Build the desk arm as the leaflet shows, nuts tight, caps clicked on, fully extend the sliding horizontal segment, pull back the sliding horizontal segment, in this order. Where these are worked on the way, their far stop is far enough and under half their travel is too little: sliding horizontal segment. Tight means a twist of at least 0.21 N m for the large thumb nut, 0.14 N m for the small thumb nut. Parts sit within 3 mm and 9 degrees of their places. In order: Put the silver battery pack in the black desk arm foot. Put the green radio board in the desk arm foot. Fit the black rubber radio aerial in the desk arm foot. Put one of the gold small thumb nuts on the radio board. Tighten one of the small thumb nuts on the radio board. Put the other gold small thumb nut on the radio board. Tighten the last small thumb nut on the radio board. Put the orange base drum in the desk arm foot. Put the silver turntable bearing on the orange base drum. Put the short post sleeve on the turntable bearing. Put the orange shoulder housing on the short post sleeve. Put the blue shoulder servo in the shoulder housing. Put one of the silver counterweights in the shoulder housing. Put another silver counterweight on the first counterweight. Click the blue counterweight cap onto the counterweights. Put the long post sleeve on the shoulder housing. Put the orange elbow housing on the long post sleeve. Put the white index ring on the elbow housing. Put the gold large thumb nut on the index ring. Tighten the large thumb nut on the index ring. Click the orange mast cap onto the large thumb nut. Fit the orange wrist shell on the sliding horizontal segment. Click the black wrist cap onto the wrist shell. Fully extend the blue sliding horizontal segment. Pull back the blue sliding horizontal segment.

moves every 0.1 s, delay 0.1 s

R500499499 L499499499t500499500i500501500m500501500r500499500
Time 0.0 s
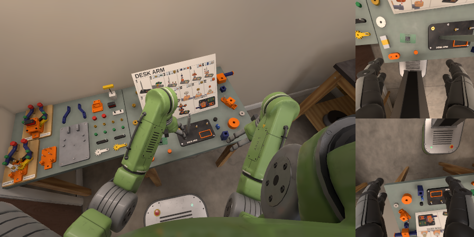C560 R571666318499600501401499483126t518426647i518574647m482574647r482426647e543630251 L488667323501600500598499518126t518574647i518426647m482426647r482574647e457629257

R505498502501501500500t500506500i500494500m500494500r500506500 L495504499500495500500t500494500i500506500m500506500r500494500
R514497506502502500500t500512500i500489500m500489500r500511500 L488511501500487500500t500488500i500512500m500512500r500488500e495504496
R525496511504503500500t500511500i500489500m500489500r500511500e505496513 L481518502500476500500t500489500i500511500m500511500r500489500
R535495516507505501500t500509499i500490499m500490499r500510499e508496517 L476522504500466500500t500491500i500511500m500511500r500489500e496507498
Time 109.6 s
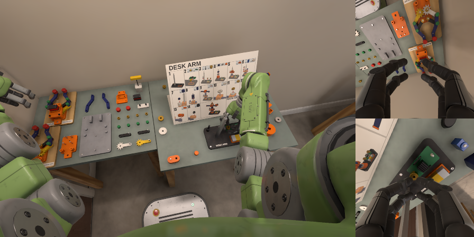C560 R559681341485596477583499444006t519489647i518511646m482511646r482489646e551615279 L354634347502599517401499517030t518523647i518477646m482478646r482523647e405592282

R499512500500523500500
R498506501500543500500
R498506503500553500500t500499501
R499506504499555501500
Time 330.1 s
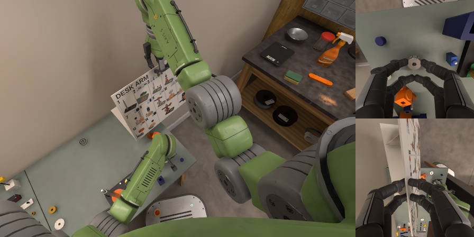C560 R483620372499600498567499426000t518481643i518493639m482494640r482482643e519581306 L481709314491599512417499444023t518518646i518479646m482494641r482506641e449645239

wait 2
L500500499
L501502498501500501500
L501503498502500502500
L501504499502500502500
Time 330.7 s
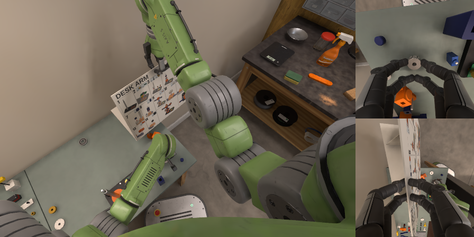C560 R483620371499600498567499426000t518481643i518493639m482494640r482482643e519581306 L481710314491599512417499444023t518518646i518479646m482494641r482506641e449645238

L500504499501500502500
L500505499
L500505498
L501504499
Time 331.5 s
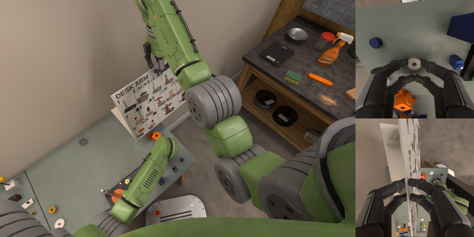C560 R483620372499600498567499426000t518481643i518493639m482494640r482482643e519581306 L481713314489598514417498444023t518518646i518480646m482494641r482506641e449645239

L500499499
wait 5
Lt500493498i500510497m500503499r500497499
Lt500499500i500501500m500501500r500499500
L501499498t500501500i500499500m500499500r500501500
L501499498t500501500i500499500m500498500r500502500
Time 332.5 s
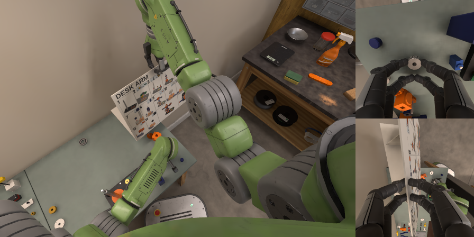C560 R483620372499600498567499426000t518481643i518493639m482494640r482482643e519581306 L481712314489598513417498444025t518520647i518478646m482493642r482506642e450645239

L501498499t500502500i500498500m500498500r500502500
L500496499t500502500i500498500m500497500r500503500
L499488498t500508500i500492500m500486503r500515503
L497478495t500511500i500489500m500480504r500520504
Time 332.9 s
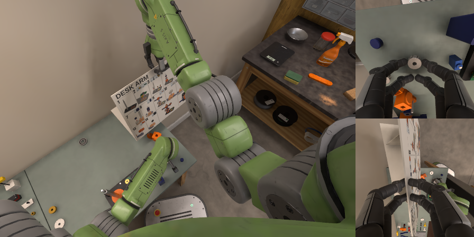C560 R483620371499600498567499426000t518481643i518493639m482494640r482482643e519581306 L481711314488598513417498444030t518522647i518476646m482490642r482510642e449645238

L487469489t500508500i500492500m500482503r500518503
L477467484i500497500m500488502r500512502
L472474485499500500500
L473482488
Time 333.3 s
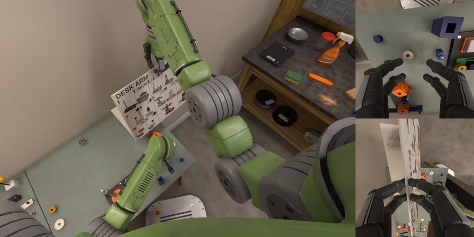C560 R483620371499600498567499426000t518481643i518493639m482494640r482482643e519581306 L475699309489598514417499444049t518532647i518467646m482470646r482530646e445643231

L473486489499500500500r500502500
L474487489m500499500
L474489492499500500500
L473491495
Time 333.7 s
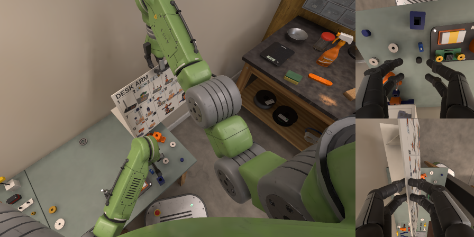C560 R483620372499600498567499426000t518481643i518493639m482494640r482482643e519581306 L464694305490599513417499444048t518532647i518467646m482468646r482532646e444642224

L473492496
L472493496
L471495499499500500500
L471498502
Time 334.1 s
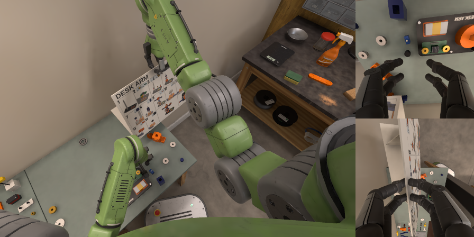C560 R483620372499600498567499426000t518481643i518493639m482494640r482482643e519581306 L452691304491599512417499445048t518532647i518467646m482468646r482533646e446641221

L471498503
L470498504499500500500
L459498506
L448499509499499500500
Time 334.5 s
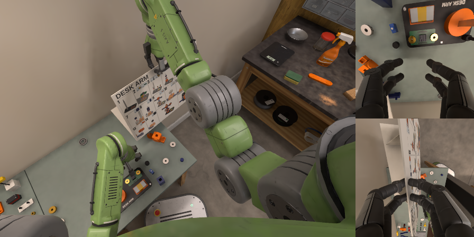C560 R483620372499600498567499426000t518481643i518493639m482494640r482482643e519581306 L439690306492599510417499445048t518532647i518467646m482468646r482533646e450641224

L442500512498499500500
L441501515498500500500
L442503518498500500500
L445506520
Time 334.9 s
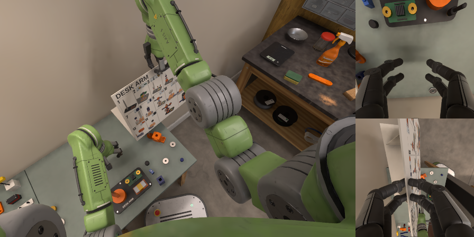C560 R483620372499600498567499426000t518481643i518493639m482494640r482482643e519581306 L416691312494599508417500445048t518532647i518467646m482468646r482533646e449641238

L448509523499500500500
L451513526499500500500
L455517529499500500500
L458520530499500500500
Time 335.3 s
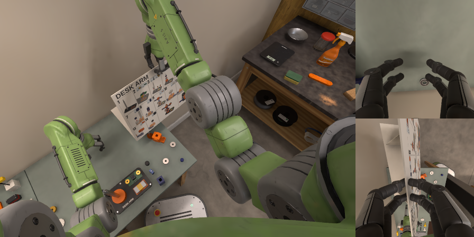C560 R483620371499600498567499426000t518481643i518493639m482494640r482482643e519581306 L395696321496600506417500445048t518532647i518467646m482468646r482533646e438640254

L459521530
L462520529
L469517524500500501500
L477513518
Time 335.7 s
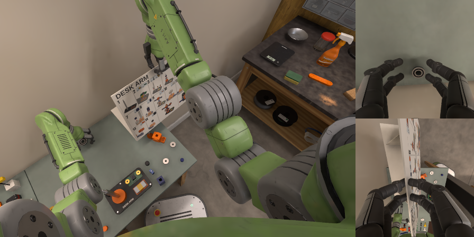C560 R483620371499600498567499426000t518481643i518493639m482494640r482482643e519581306 L378705333497600504417499445048t518532647i518467646m482468646r482533646e425634269

L489507510
hold
hold
hold
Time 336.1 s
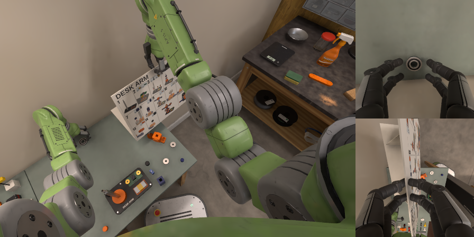C560 R484620371499600498567499426000t518481643i518493639m482494640r482482643e519581306 L373707337496600504417499445048t518532647i518467646m482468646r482533646e423633272

hold
L501499500
hold
hold
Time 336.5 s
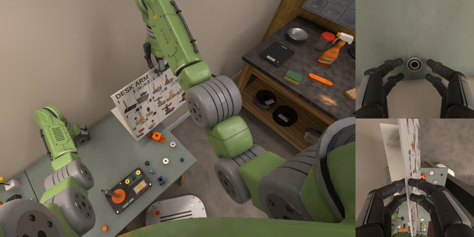C560 R483620371499600498567499426000t518481643i518493639m482494640r482482643e519581306 L373707337496600504417499445048t518532647i518467646m482468646r482533646e422633272

hold
hold
hold
hold
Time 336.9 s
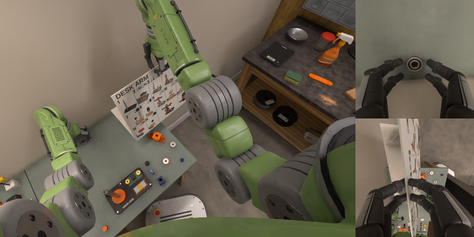C560 R483620371499600498567499426000t518481643i518493639m482494640r482482643e519581306 L373707337496600504417499445048t518532647i518467646m482468646r482533646e423633272

hold
L502498499
hold
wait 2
Lt500501500m500499500
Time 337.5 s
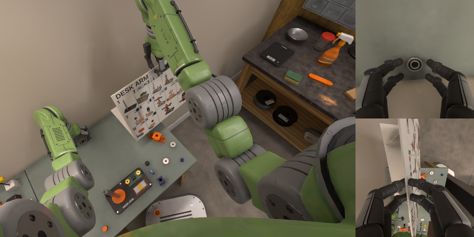C560 R483620371499600498567499426000t518481643i518493639m482494640r482482643e519581306 L374707337496600504417499445048t518532647i518467646m482468646r482533646e423633272

Lt500507502i500494502m500494502r500506502
Lt500519503i500481503m500480503r500519503
Lt500531502i500468502m500468502r500532502
Lt500533498i500467498m500467498r500533498
Lt501521497i500477497m500477497r500523497
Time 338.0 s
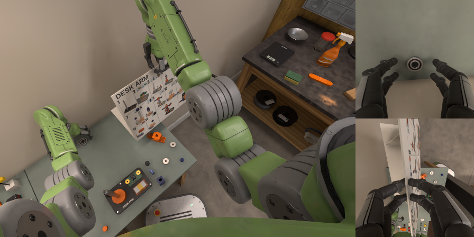C560 R483620371499600498567499426000t518481643i518493639m482494640r482482643e519581306 L374707337496600504417499445100t518558650i518442650m482442650r482558650e423633272

Lt501511497
Lm500496499
Lt500501500
Rt501520490i499477481m499474478r499534480 Lt500494500i500503500m500503500r500497500
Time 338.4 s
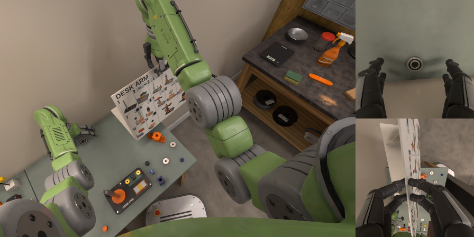C560 R483620371499600498567499426000t518481643i518493639m482494640r482482643e519581306 L374707337496600504417499445126t519575647i518426647m482426647r482574647e423633272

Ri499477481m499474478r499534480 L501499499t500487500i500509500m500509500r500491500
Rt501520491i499477482m499474479r499535480 L501500499i500511500m500511500r500489500
Ri499477482m499474479r499535480 L501500500500499499500t500491499i500510499m500510499r500490499
Ri499477481m499474478r499535480 L501500500t500494500i500510499m500510499r500490499
